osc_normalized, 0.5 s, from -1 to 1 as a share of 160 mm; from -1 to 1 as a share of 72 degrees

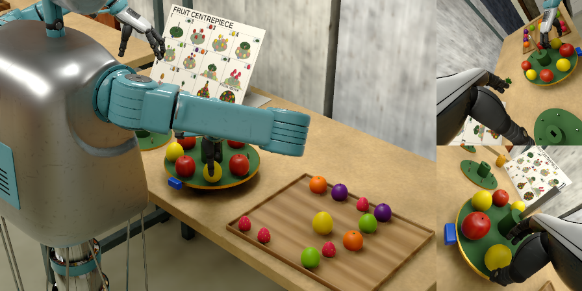R 373 -125 962, 0 0 -100, 77 64 0, 65, tips 15 7 125, 21 86 125, 4 86 125. L 459 240 1142, 0 0 -100, -53 85 0, 96, tips 15 12 123, 21 -106 124, 4 -106 125. Base. Camera -697 -1176 1897, 62 60 -51, 69 -73 -2

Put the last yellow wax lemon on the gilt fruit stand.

[0.112, -0.482, 0.162, 0.000, 0.001, 0.102, -0.35, 0.000, 0.000, 0.000, 0.000, 0.000, 0.000, 0.000, 0.000, 0.000, 0.000, 0.000, 0.000, 0.000, 0.000, 0.000, -1.00, 0.000, 0.000, 0.000, 0.000, 0.000, 0.000, 0.000, 0.000, 0.000, 0.000, 0.000, 0.000]
